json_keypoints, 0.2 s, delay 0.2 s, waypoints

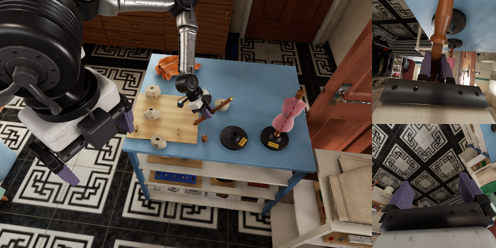R 587 -136 729, 0 0 -100, 0 100 0, 94. L 488 385 186, 65 10 -75, -15 99 0, 15. Base. Camera 792 -199 1029, -34 46 -82, 80 60 1
{"right": {"points": [587.2, -136.1, 848.8, 587.3, -193.2, 728.9, 587.2, -79.2, 728.8]}, "left": {"points": [410.3, 372.6, 276.3, 485.5, 402.1, 185.8, 490.9, 367.2, 185.7]}, "base": [0.0, 0.0, 0.000]}

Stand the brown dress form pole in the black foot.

{"right": {"points": [587.5, -136.4, 849.4, 587.5, -193.5, 729.5, 587.5, -79.5, 729.4]}, "left": {"points": [457.0, 431.1, 266.0, 566.0, 441.2, 215.7, 566.0, 420.8, 215.8]}}
